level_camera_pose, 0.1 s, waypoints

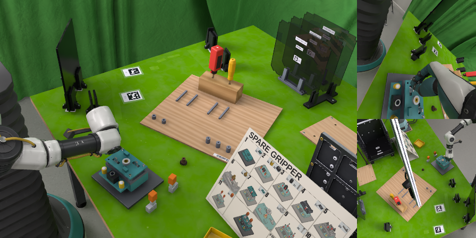R -208 948 918, 17 98 -7, -28 12 95, 0, tips 15 45 123, 23 49 125, 7 49 124, -10 41 62, -22 40 56. Base. Camera 1088, 2 66 75, 100 -3 0
R448737479517598493472512595000t500500500i500500500m500500500r500500500l500500500 B500500500

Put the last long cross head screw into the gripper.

R447738479517598493472512595000t501502500m500499500
